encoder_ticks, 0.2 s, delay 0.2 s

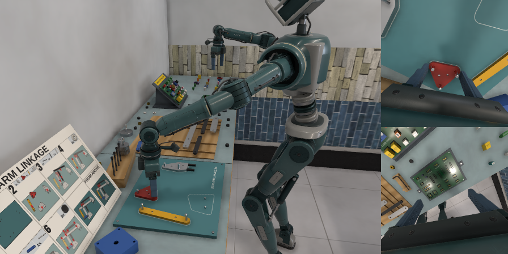R joints 88 43 -75 80 -94 103 -143, 537 -265 240, 0 0 -100, 0 -100 0, 110. L joints 66 81 -92 47 -75 68 3, 328 715 43, 0 0 -100, -63 77 0, 75. Torso joints 429. Base. Camera -199 1373 652, 45 -79 -42, -87 -49 -1
3046,2532,1199,2959,977,3224,419,110,2799,2969,1000,2586,1200,2827,2080,75,429,0,0,2048

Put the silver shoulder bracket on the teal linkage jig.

3047,2532,1199,2959,977,3224,418,110,2859,3006,1036,2745,1103,2884,2048,81,429,0,0,2048
